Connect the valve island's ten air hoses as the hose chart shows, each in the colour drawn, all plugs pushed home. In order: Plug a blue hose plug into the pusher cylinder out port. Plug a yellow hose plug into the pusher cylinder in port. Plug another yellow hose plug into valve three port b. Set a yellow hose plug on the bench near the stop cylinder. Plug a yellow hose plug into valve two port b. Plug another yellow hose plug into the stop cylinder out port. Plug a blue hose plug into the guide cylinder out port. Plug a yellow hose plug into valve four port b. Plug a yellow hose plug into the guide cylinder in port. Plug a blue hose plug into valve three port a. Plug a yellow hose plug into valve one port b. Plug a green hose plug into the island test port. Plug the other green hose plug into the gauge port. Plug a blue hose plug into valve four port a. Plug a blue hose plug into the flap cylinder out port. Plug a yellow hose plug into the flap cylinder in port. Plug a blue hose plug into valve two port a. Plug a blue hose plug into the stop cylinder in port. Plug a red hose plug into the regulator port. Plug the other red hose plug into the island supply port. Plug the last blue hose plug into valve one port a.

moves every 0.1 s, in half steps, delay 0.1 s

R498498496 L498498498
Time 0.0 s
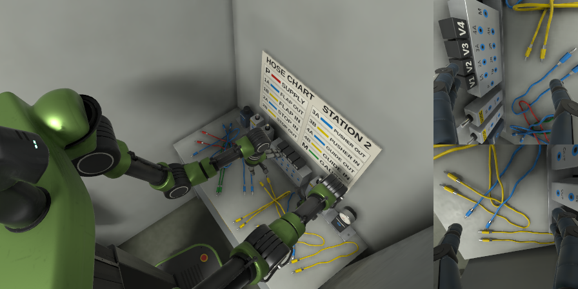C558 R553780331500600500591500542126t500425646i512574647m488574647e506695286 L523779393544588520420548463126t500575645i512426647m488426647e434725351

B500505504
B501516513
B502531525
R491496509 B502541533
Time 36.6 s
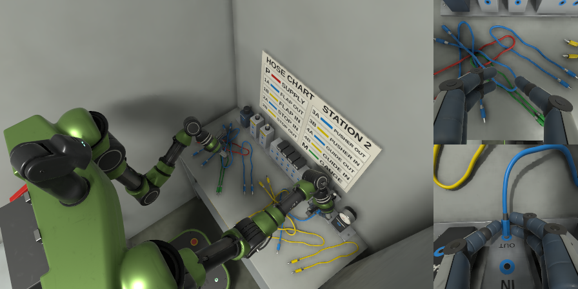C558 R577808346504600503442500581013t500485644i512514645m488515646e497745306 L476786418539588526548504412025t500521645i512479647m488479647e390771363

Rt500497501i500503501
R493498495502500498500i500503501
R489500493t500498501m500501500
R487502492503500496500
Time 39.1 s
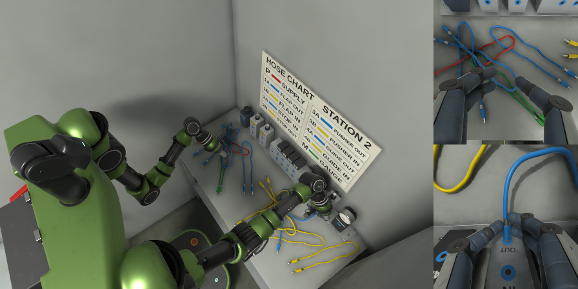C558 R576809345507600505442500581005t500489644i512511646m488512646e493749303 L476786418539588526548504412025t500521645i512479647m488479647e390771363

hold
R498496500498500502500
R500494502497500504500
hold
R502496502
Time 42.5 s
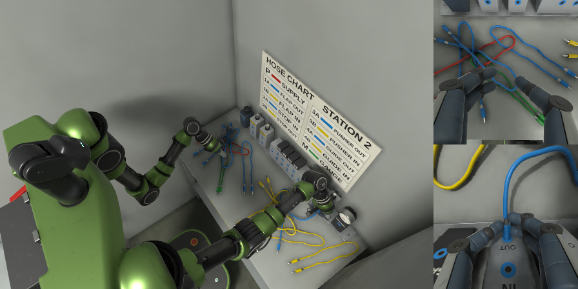C558 R577809346504600503442500581005t500489644i512511646m488512646e497745305 L476786418539588526548504412025t500521645i512479647m488479647e390771363

hold
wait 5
R507498505
hold
hold
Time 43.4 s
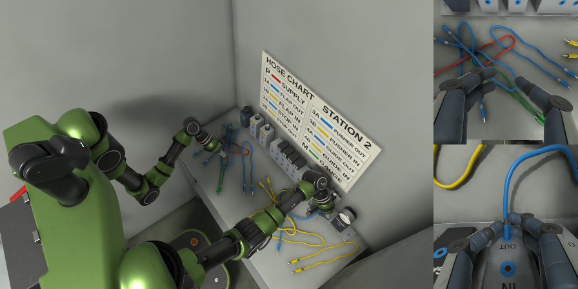C558 R578809346504600503442500581005t500489644i512511646m488512646e497745306 L476786418539588526548504412025t500521645i512479647m488479647e390771363

hold
R504498503
R502498502
R500500502
R498500500
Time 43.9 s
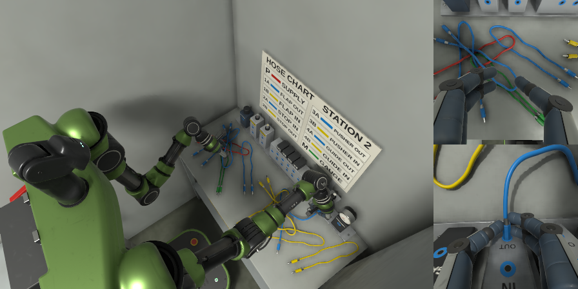C558 R578809346505600503442500581005t500489644i512511646m488512646e497745306 L476786418539588526548504412025t500521645i512479647m488479647e390771363

hold
R496500499
hold
hold
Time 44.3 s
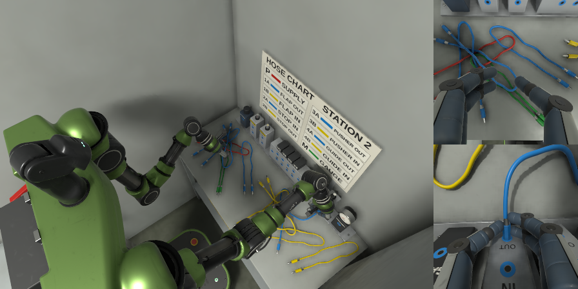C558 R577809346505600504442500581005t500489644i512511646m488512646e496746305 L476786418539588526548504412025t500521645i512479647m488479647e390771363

hold
Rt500523487i500481491m500481491
R498502500t500511495i500492496m500491496
Rt500496500i500504499m500503499
Rt500490501i500509500m500507500
Rt500490502i500509501m500508501
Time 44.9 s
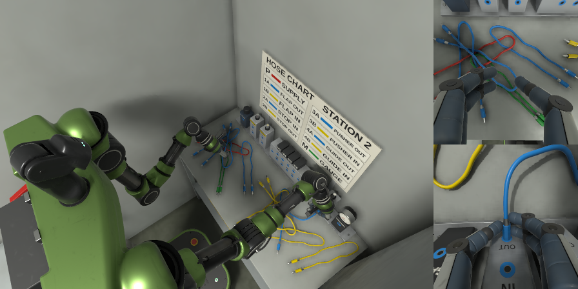C558 R577809346505600504442500581009t500487644i512513646m488514646e496746305 L476786418539588526548504412025t500521645i512479647m488479647e390771363

Rt500491501i500507501
Rt500497501i500503501m500503501
hold
Rt500501500i500499500m500499500
Rt500501500i500499500m500499500
